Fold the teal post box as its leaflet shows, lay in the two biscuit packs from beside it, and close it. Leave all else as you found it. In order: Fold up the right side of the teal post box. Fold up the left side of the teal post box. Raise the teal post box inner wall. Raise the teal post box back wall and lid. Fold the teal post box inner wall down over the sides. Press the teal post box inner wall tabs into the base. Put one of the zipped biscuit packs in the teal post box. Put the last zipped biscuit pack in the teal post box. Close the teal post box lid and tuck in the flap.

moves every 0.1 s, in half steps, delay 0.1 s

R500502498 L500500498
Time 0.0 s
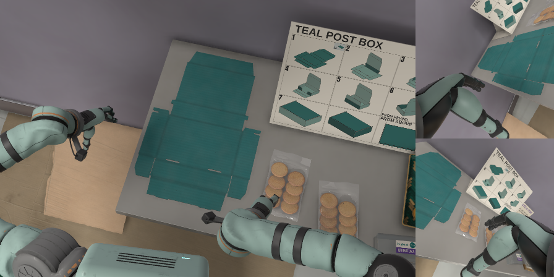C564 R526810350500600499560501580081t513490603i518589604m503589605e574740300 L432815406499600500440500420081t513510603i518411604m503410605e357780346

E490494
E465481
E436465
R501500496 E418456
E421458
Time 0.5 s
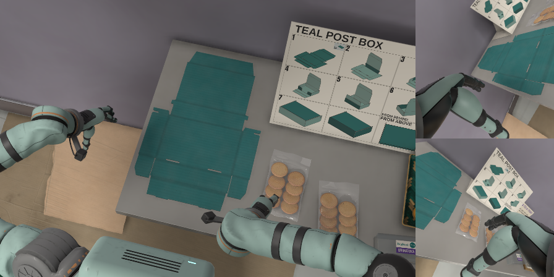C564 R526810350500600498560501580081t513490603i518589604m503589605e574740300 L432815406499600500440499420081t513510603i518411604m503410605e357780346

E446471
hold
hold
hold
hold
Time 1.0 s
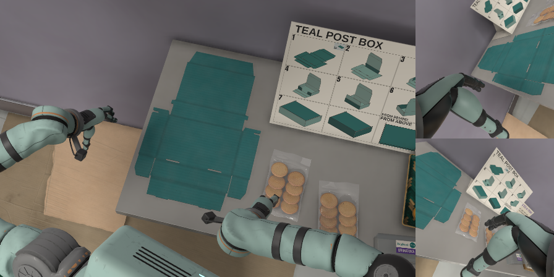C564 R526810350500600498560501580081t513490603i518589604m503589605e574740300 L432815406499600500440499420081t513510603i518411604m503410605e357780346

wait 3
B501501507
B502504522
B504508537
B505510550
B506512560
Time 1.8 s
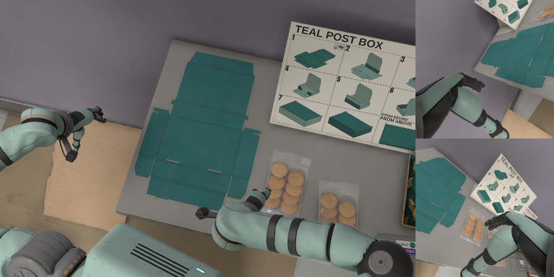C564 R521810355500600499555501583081t513490603i518589604m503589605e571740308 L423814405499600500445499416081t513510603i518411604m503410605e352780341

B507513565
B507513567
L503500495 B506513565
L503500495 B506511557
B505509547
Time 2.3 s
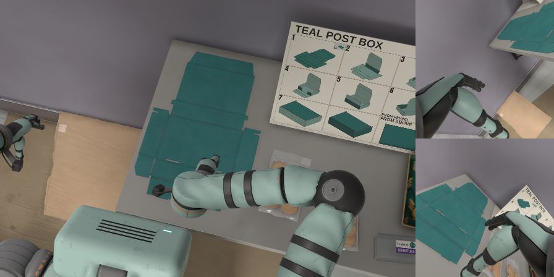C564 R494810373501600499533501594081t513490603i518589604m503589605e555740340 L387815398499600500467499406081t513510603i518411604m503410605e334780318

B503507533
B502503517
hold
hold
hold
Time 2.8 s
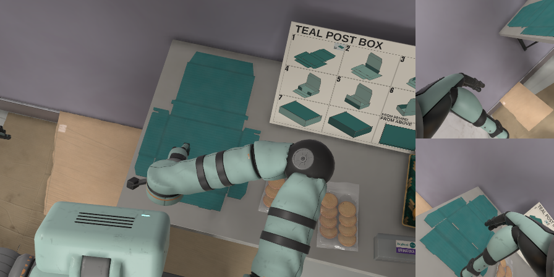C564 R481810379501600499523501597081t513490603i518589604m503589605e546740352 L372815392499600500477500403081t513510603i518411604m503410605e328780307

hold
R498502498
hold
hold
hold
